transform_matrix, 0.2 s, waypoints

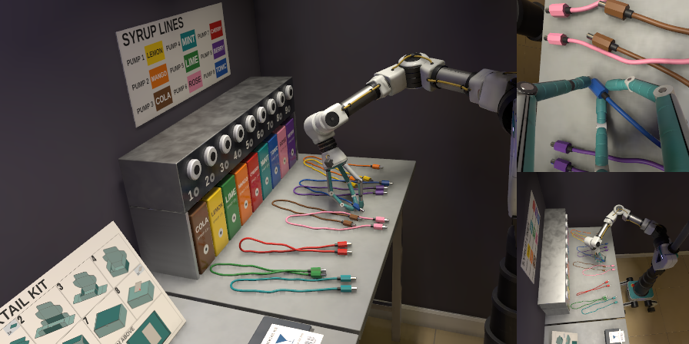R 494 -153 893, -43 17 -89, 82 -33 -46, 21, tips 0 -25 200, 11 4 199, -12 5 199. Base. Camera 143 1255 1681, 40 -82 -41, -91 -39 -10
matrix: 0.371 0.823 -0.430 0.494 0.929 -0.328 0.172 -0.153 0.001 -0.464 -0.886 0.893; gripper: 0.021; thumb: 0.000 -0.025 0.200; index: 0.011 0.004 0.199; middle: -0.012 0.005 0.199
base: 0.000 0.000 0.000

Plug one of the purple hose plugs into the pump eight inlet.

matrix: 0.369 0.822 -0.434 0.491 0.929 -0.327 0.172 -0.152 0.000 -0.467 -0.884 0.893; gripper: 0.017; thumb: 0.000 -0.021 0.199; index: 0.007 0.004 0.198; middle: -0.009 0.005 0.198
base: 0.001 0.000 0.001
